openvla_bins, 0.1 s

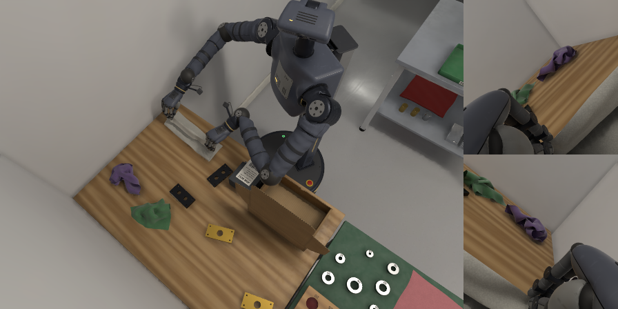R -308 -193 1585, -22 70 68, -58 46 -67, 0, tips 15 40 125, 22 50 126, 5 50 126, -12 47 122, -28 49 109. L -108 -48 1502, -32 60 73, 81 -23 54, 0, tips 15 -40 125, 21 -52 126, 3 -48 125, -13 -47 122, -28 -49 109. Base. Camera 1386, -5 -44 -89

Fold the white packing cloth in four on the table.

128 128 128 128 128 128 0 128 128 128 128 128 128 128 128 128 128 128 128 128 128 128 128 128 128 128 128 128 0 128 128 128 128 128 128 128 128 128 128 128 128 128 128 128 128 128 128
